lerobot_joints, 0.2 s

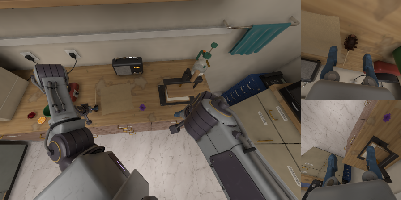R joints 145 -5 54 88 49 -56 6, 368 -7 370, 0 0 -100, 0 100 0, 72. L joints 123 62 -62 118 -46 31 -34, 87 527 76, 27 33 -91, -78 62 0, 63. Torso joints 664. Base. Camera 204 40 784, 30 28 -91, 67 -74 0
{"right_j1.pos": 145.3, "right_j2.pos": -4.7, "right_j3.pos": 53.7, "right_j4.pos": 88.5, "right_j5.pos": 48.6, "right_j6.pos": -56.0, "right_j7.pos": 6.2, "right_grip.pos": 100, "left_j1.pos": 123.1, "left_j2.pos": 62.3, "left_j3.pos": -62.2, "left_j4.pos": 118.1, "left_j5.pos": -45.7, "left_j6.pos": 30.6, "left_j7.pos": -34.4, "left_grip.pos": 87, "t1.pos": 664.4, "forward.pos": 0.0, "left.pos": 0.0, "turn_left.pos": 0.0}

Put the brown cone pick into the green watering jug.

{"right_j1.pos": 145.3, "right_j2.pos": -4.7, "right_j3.pos": 53.7, "right_j4.pos": 88.5, "right_j5.pos": 48.6, "right_j6.pos": -56.0, "right_j7.pos": 6.2, "right_grip.pos": 100, "left_j1.pos": 121.1, "left_j2.pos": 70.9, "left_j3.pos": -49.1, "left_j4.pos": 107.3, "left_j5.pos": -32.2, "left_j6.pos": 28.6, "left_j7.pos": -31.5, "left_grip.pos": 88, "t1.pos": 664.4, "forward.pos": 0.0, "left.pos": 0.0, "turn_left.pos": 0.0}
